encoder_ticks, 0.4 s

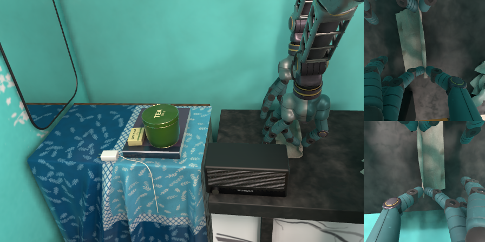R joints 54 35 -21 98 14 40 -77, 266 -755 997, 0 19 -98, 100 -7 -1, 0, tips 0 -17 233, 37 124 233, 0 10 236, -37 124 233. L joints -62 76 9 87 -23 27 80, 266 -561 999, -3 -21 -98, -99 10 1, 0, tips 0 18 233, 37 -124 233, 0 -11 236, -37 -123 233. Torso joints 306. Camera 445 443 1770, 20 -81 -56, -98 -17 -10
2665,2446,1812,3166,2206,2505,1176,0,0,-17,233,37,124,233,0,10,236,-37,124,233,1347,2916,2146,3032,1785,2355,2961,0,0,18,233,37,-124,233,0,-11,236,-37,-123,233,306

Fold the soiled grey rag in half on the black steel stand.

2611,2428,1798,3139,2186,2555,1234,0,0,1,225,37,124,232,0,-14,224,-37,123,232,1397,2894,2170,3002,1772,2416,2927,0,0,7,228,37,-123,232,0,5,230,-37,-123,233,306
